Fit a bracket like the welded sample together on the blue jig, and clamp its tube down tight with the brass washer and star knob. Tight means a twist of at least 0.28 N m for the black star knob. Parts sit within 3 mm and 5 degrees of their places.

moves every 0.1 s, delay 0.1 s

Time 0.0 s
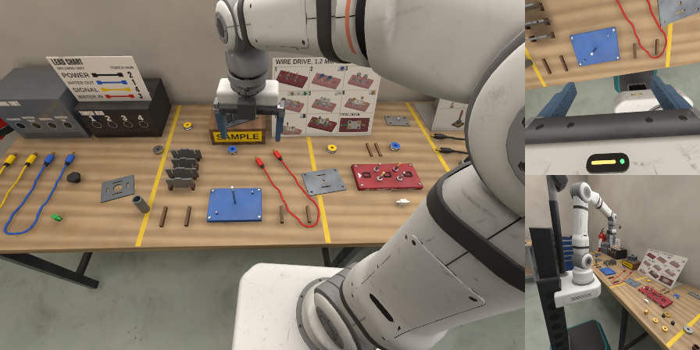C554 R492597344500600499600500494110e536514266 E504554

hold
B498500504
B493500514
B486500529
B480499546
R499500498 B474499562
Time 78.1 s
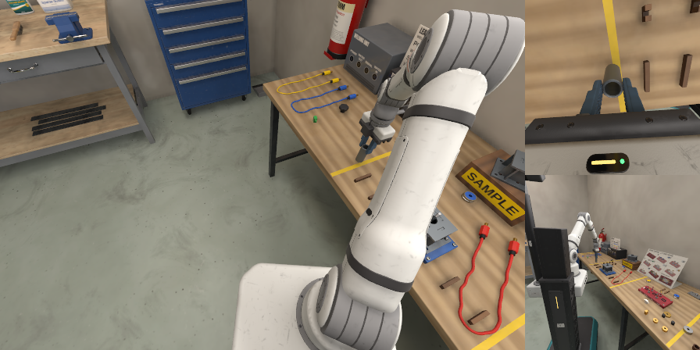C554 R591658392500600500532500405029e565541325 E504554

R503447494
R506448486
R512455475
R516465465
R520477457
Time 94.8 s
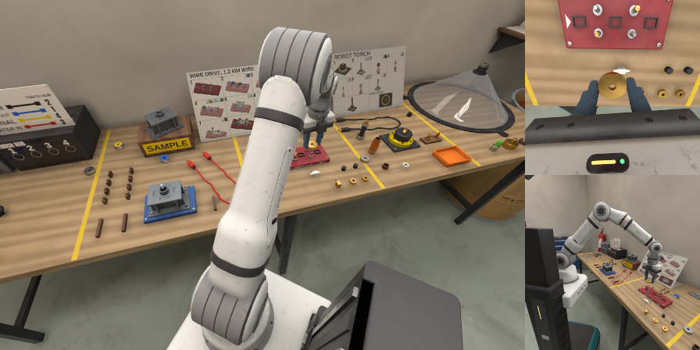C548 R541646412501600500593499536041e510540337 E436548

R444500483
R445500483
R445499482
R445499482
R445500483500500501500
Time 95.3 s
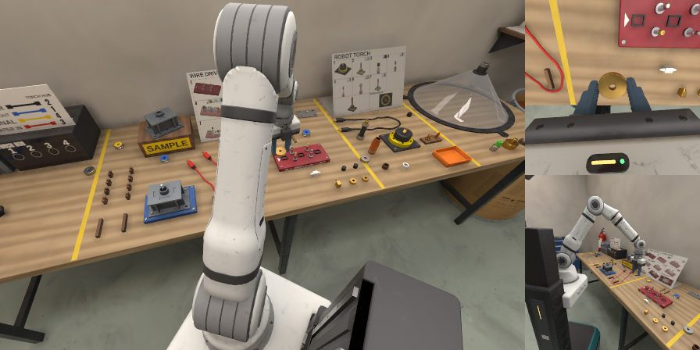C548 R512646403501600500593499536041e496531329 E436548

R445500483
R445500483
R445499483
R445499483
R445499484
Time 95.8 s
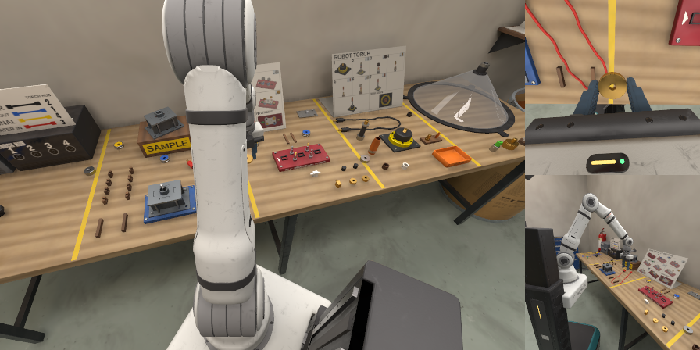C548 R482646393501600500593499536041e484526322 E436548

R444500483
R444500483
R445500483
R445499483
R444499483
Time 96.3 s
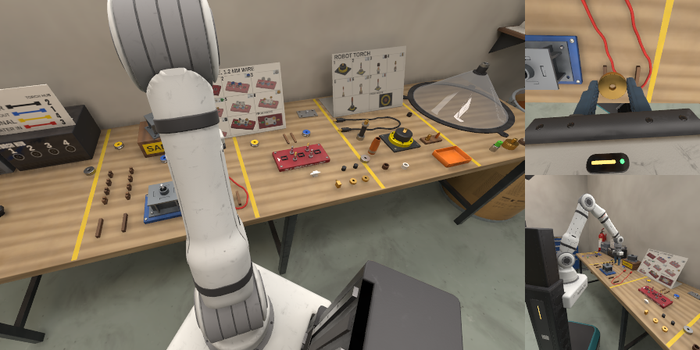C548 R453646384501600500593499536041e473525317 E436548

R444500484500500501500
R445502484
R449504485
R456507487
R468511491
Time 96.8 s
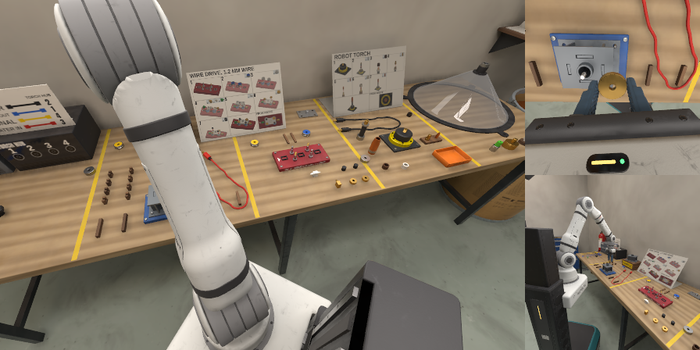C548 R425647375501600500593499536041e462526315 E436548

R481513495
R491509498
hold
hold
hold
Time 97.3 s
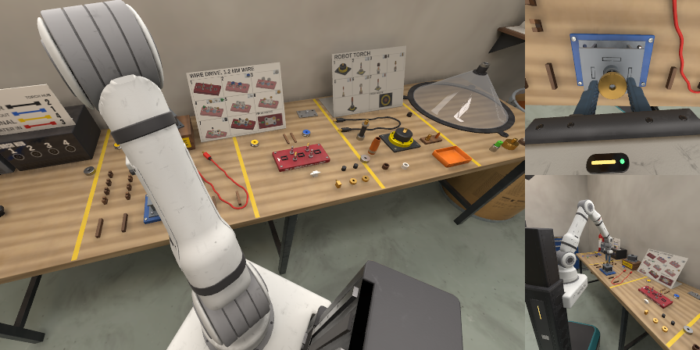C548 R415651372500600500593500536041e456529317 E436548

R499502500
R499505499
R499505499
R500505500
R500508500
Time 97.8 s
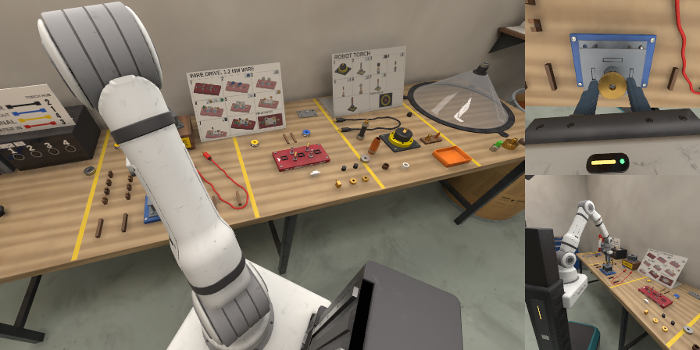C548 R415653372500600500593500536041e455530318 E436548

R500511500
R499513500
R500512500
R500507500
R500502500
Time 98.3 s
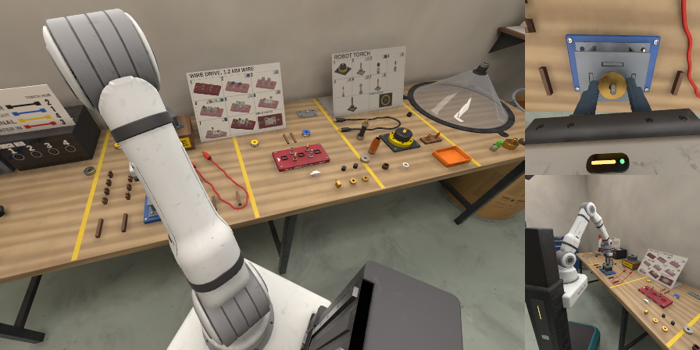C548 R415659372501600500593499536041e453532321 E436548

hold
hold
R500501500500500500513
hold
hold
hold
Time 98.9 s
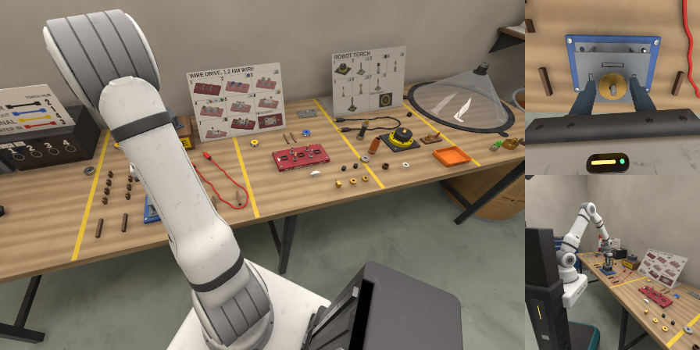C548 R415659372501600500593499536054e453532321 E436548

hold
hold
R500490500
R500479499
R500470499
R500467500
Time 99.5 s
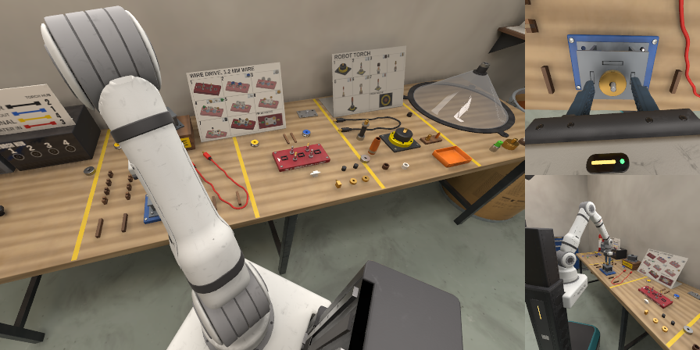C548 R415655372500600500593500536054e454530319 E436548

R500468501
R501474500
R501485499
R500495500
hold
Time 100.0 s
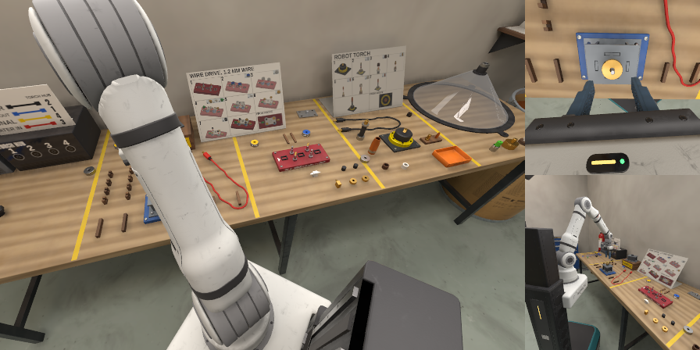C548 R415641372500600500593500536054e459526312 E436548

hold
B500500501
B502500508
B506500523
R499500499 B511500541
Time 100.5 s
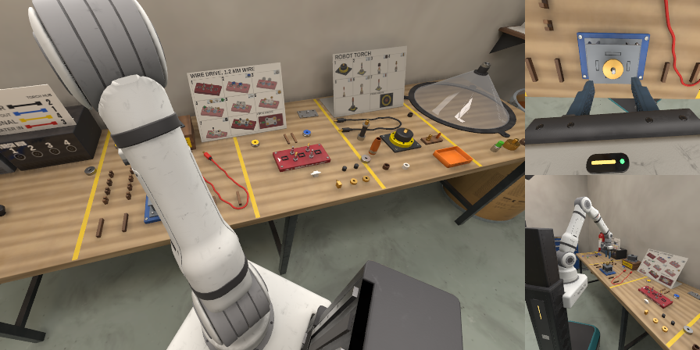C548 R415641372500600500593500536054e459526312 E436548

R498500499 B515501559
B518501575
R499500500 B520502589
R499500499 B521503596
B521505600
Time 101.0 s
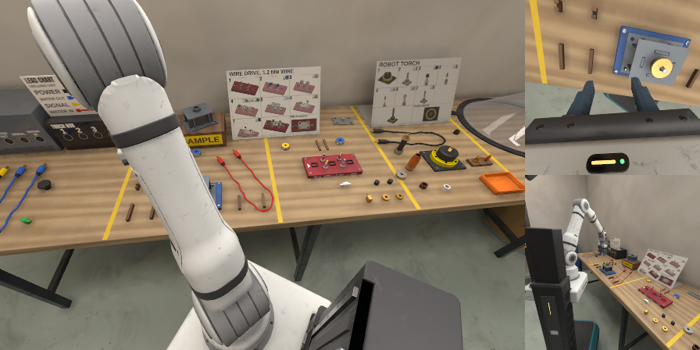C548 R414641372500600500593500536054e461526313 E436548

B520506595
B518508582
B514509564
B510512541
R501500500 B504513518
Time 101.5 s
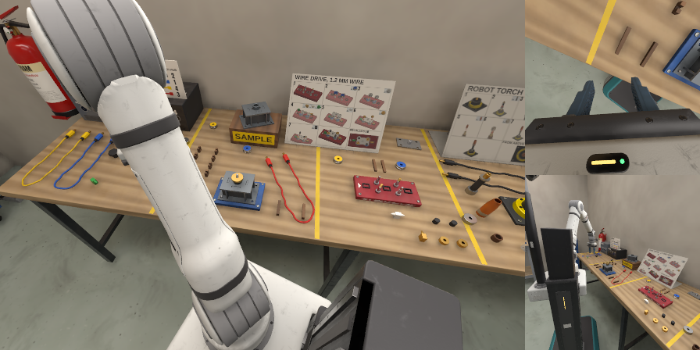C548 R414641372501600500593499536054e460526312 E436548

R502500501 B502514505
R503499501 B507515504
B516515507
B524514506
B532513507
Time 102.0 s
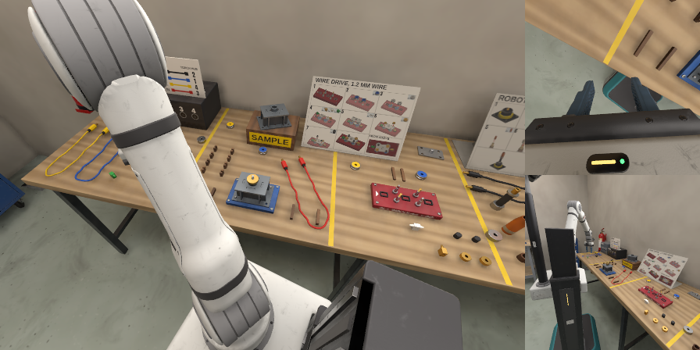C548 R415641372500600500593499536054e461526312 E436548

B538513512
B542513515
B545513517
B545513518
B543513517
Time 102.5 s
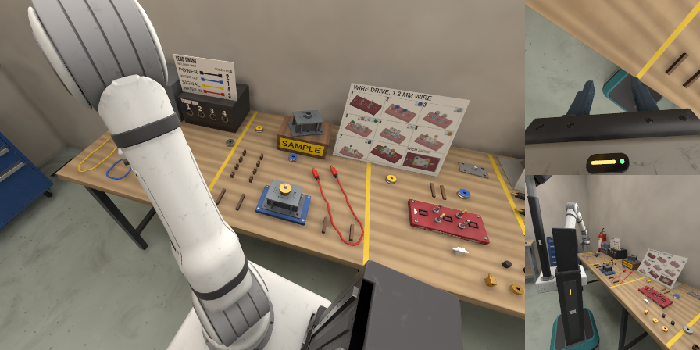C548 R415641372500600500593500536054e462526311 E436548

B538513515
B533514511
B525514506
B517515500
hold
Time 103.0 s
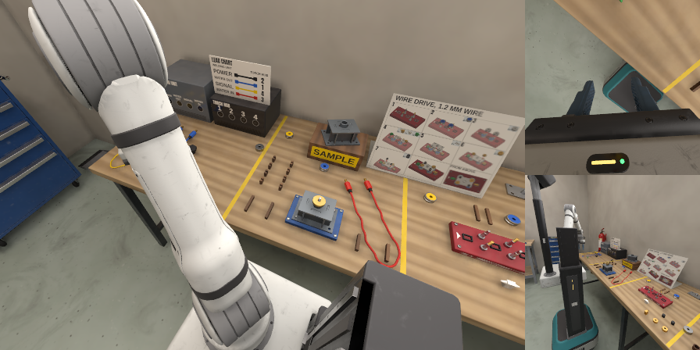C548 R415641372501600500593499536054e461526312 E436548

hold
hold
hold
hold
hold
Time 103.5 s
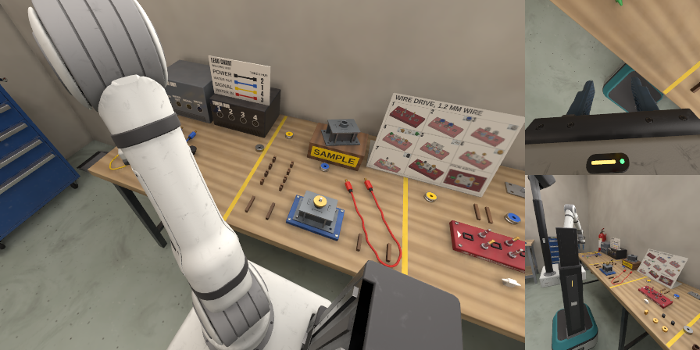C548 R415641372500600500593499536054e460526312 E436548

hold
hold
R500501512500498500504 B500500500
R501502526500495500500
R501503539500493500500
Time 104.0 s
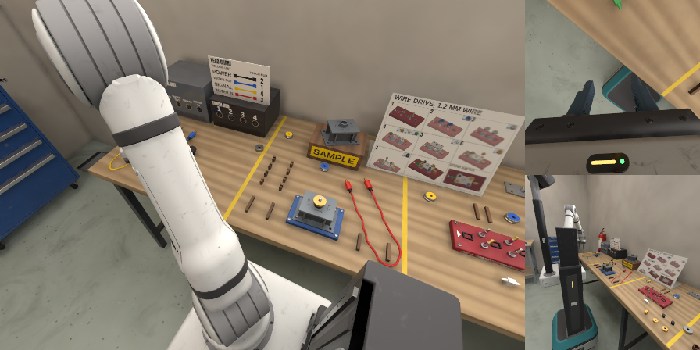C548 R415641375500600500592500538054e459526314 E436548

R502503546500492500500
R503503550500491500500
R502504552500490500500
R502504553501490500500
R502504553501490500500
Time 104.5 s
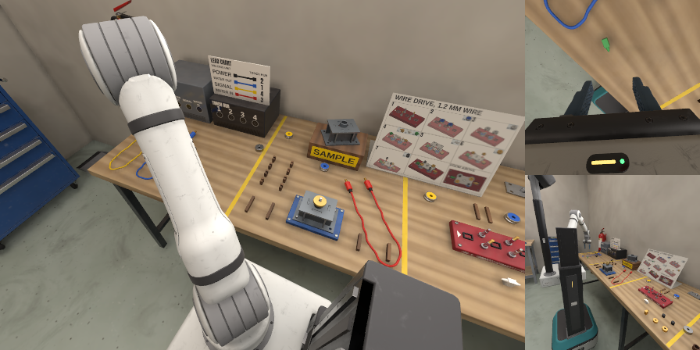C548 R416643400500600500585500553058e456535329 E436548

R502504553500490500500
R502506552500490500500
R502511551501491500500
R502517548501491500500
R501528541501490500500
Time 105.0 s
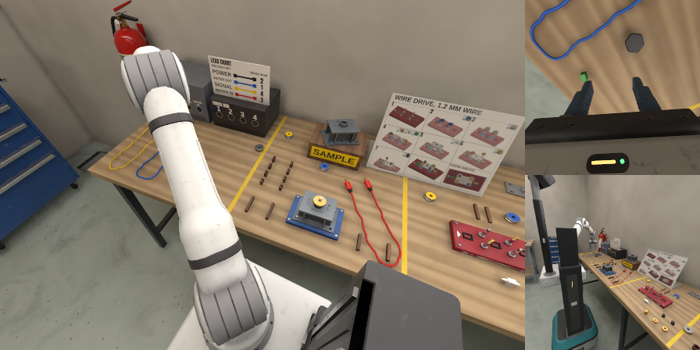C548 R417647428500600500574500567058e453552348 E436548

R501537532501491500500
R500541520501494500500
R500539510
R500531503
R500522501
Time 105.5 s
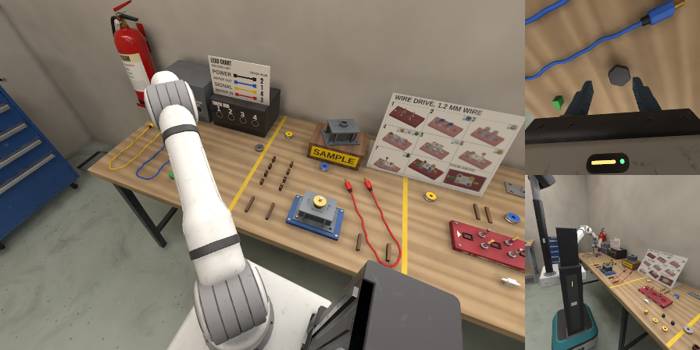C548 R417666440500600500566500575058e451571360 E436548

R500512500
R500504500500500500500
hold
hold
R504503501500493500491
R508507501500487500500
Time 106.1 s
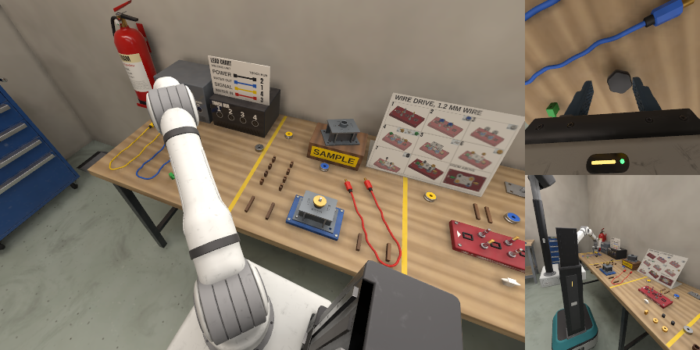C548 R417671441500600500566500575058e450574362 E436548

R509511501500486500500
R507513501500489500500
R504515501500493500500
R502514501
R500509500
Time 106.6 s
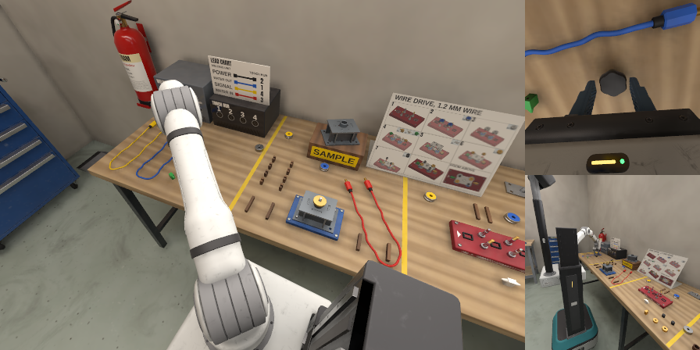C548 R420677441500600500550500587049e452577363 E436548

R500503500
hold
hold
R500500500500500500460
R500500500500500500460
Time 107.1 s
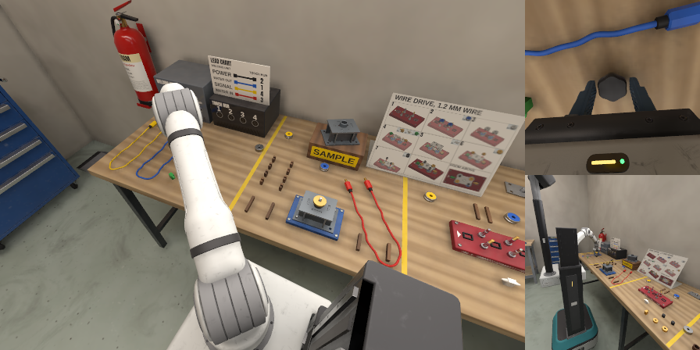C548 R420679441500600500550500587049e451578364 E436548

R500500500500500500460
R500500500500500500490
R500500499500500500490
R500500499500500500490
hold
hold
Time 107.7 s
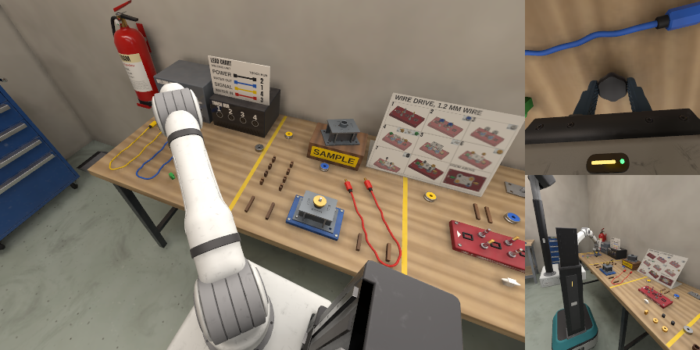C548 R420679441500600500550500587042e451578364 E436548

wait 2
R500486500
R500471500
R501456500
R502449499
R507446496500496500500
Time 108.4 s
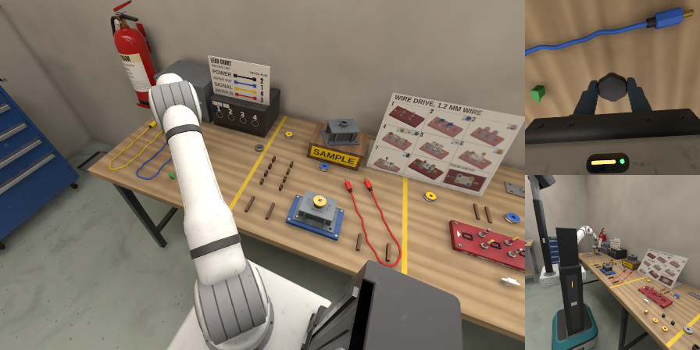C548 R421666441500600500550500587042e452572362 E436548

R514448490500492500500
R526457483500489500500
R536468476499488499500
R542481471499487499500
R546492469500487500500
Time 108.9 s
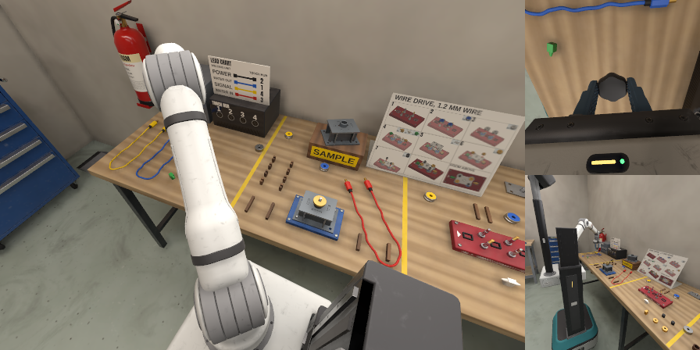C548 R433643433500600500534500594042e460553352 E436548

R547498469500487500500
R547499469499487499500
R547500468499487499500
R548500468500487499500
R548500468500487500500
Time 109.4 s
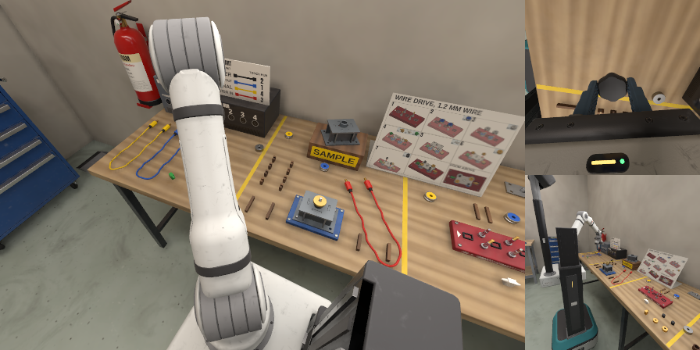C548 R458642416500600500511500599042e473538338 E436548

R547500469499487500500
R547500469499487499500
R547500469500487499500
R547500468500487499500
R548500468500487499500
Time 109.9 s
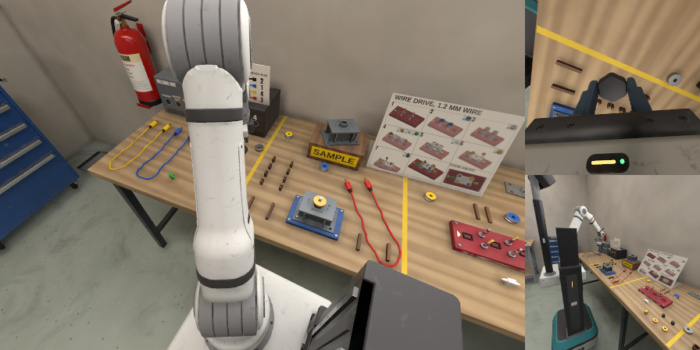C548 R483642400499600501486499599042e484528326 E436548

R548500469499487499500
R547499469499487499500
R547500469500487499500
R547500468500487500500
R548500468499487500500
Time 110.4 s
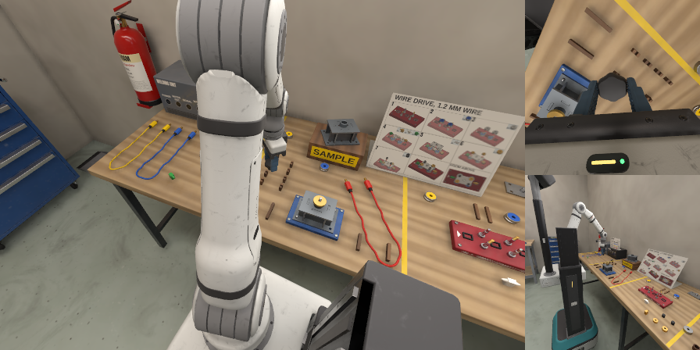C548 R508643383500600501463499593042e492523314 E436548

R548500469499487499500
R548500469500487499500
R546501469500487499500
R543504472499488499500
R537507476499490499500
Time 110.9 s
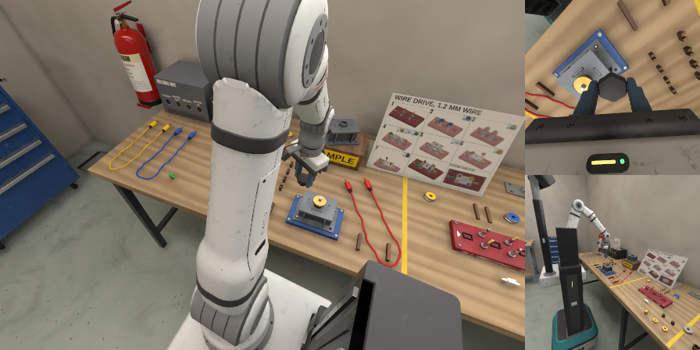C548 R533643366499600501442499581042e500521306 E436548

R527511483500493499500
R517513489500496499500
R508509496
hold
hold
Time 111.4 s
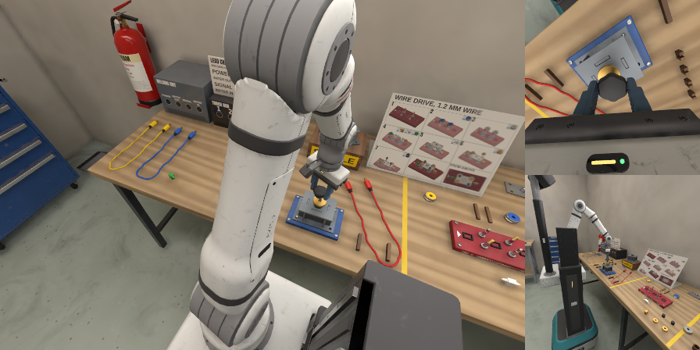C548 R543648359500600500435500576042e505522306 E436548

hold
R503502499
R506504497
hold
R501502499
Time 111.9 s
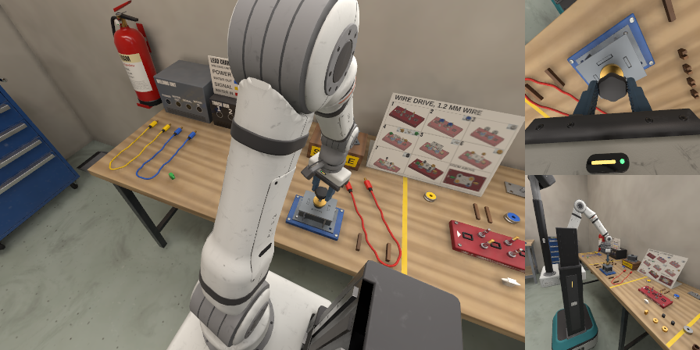C548 R545649359500600500435500576042e506523306 E436548

R500502500
R500504500
R500505500
R500505500
R500505500
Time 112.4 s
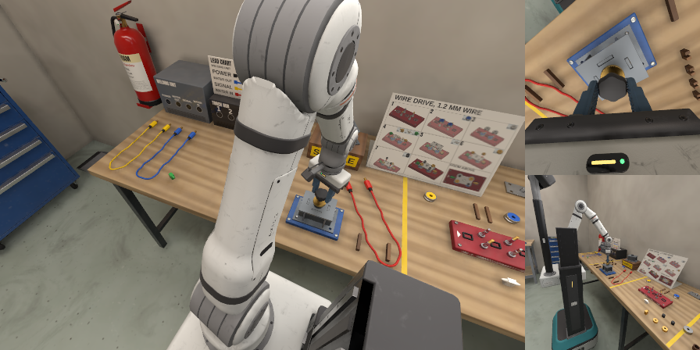C548 R545651359500600500435500576042e507523307 E436548

R500505500
hold
hold
R499502500500523500500
R499502500500546501500
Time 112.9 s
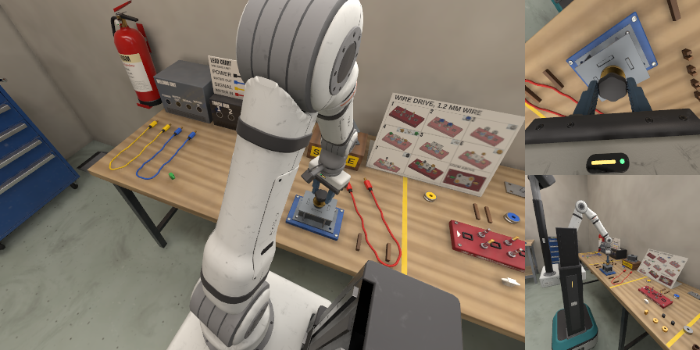C548 R545652359500600500437500578042e508524308 E436548

R499502500501556501500
R499502500501557501500
R499502500501557501500
R499502500501558501500
R500502500501558501500
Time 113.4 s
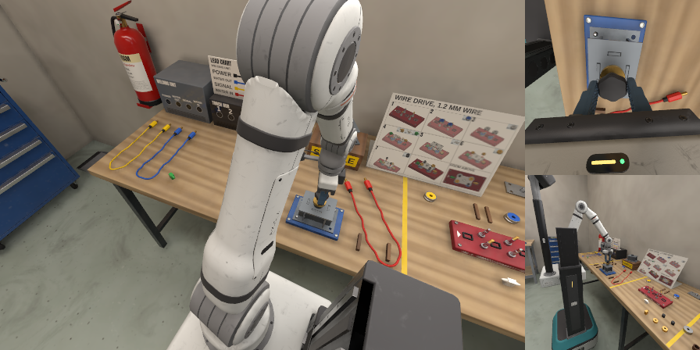C548 R545652359500600500533500595042e508524309 E436548

R500502500502557500500
R500502500502557500500
R500502500501558500500
R500502500501558500500
R500502500501557500500
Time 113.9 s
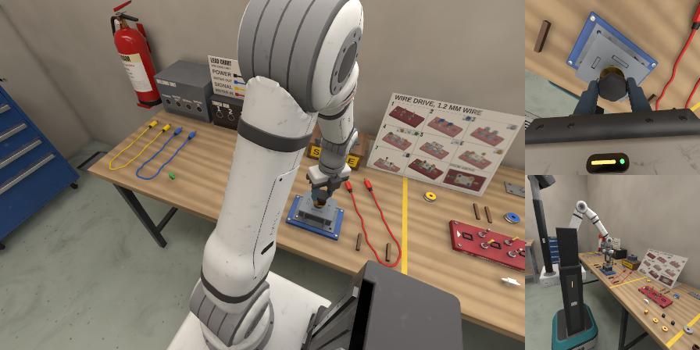C548 R545652359500600500598500519042e508524309 E436548

R500502500501557500500
R500502500501558500500
R499502500501558500500
R499502500501557500500
R499502500501557500500
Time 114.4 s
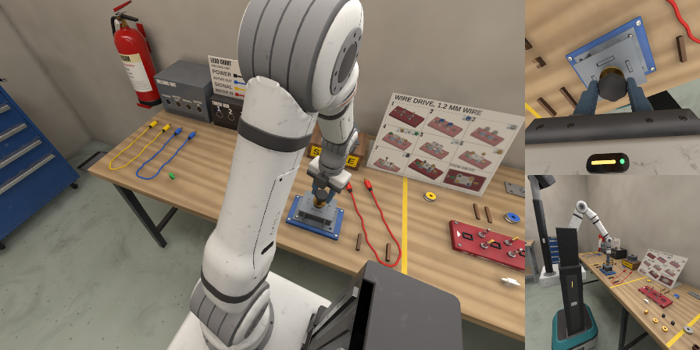C548 R545652359500600500566500425042e508524309 E436548

R499502500501558500500
R499501500501558500500
R499501500501557500500
R500501500502557500500
R500501501502557500500
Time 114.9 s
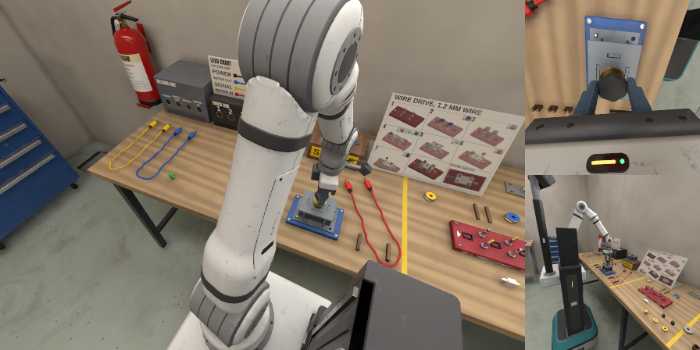C548 R545652359500600499469499405042e508524309 E436548

R500501501502558500500
R500501501502558500500
R500501501502557499500
R500501501501557499500
R500501501501558499500
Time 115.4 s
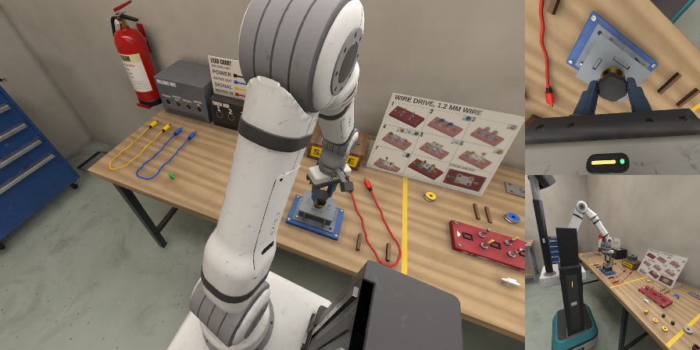C548 R545652359499600499402499479042e508524309 E436548

R500501501501554499500
R500501501501534499500
R500501501501513499500
R500501501501503499500
hold
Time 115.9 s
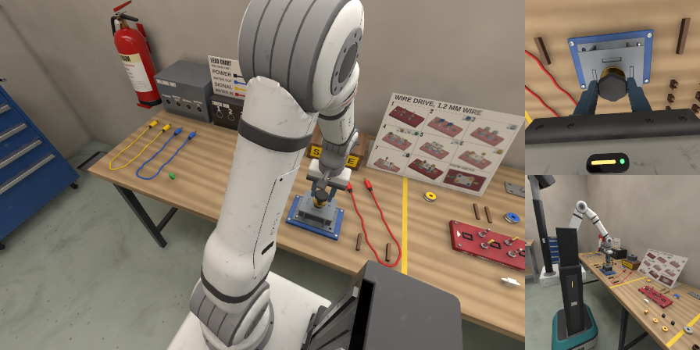C548 R545652359499600500408499539042e508524309 E436548

R500501501501501499510
hold
hold
R500501500500500500500
R500500500500496500500
R501499500500478500500
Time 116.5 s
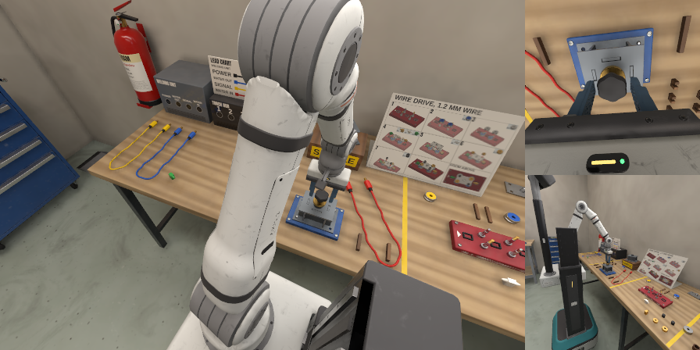C548 R545652359500600500408500540052e508524309 E436548

R500499500500457499500
R500500500500447499500
R500500500499446500500
R500500500499446500500
R500500500500445500500
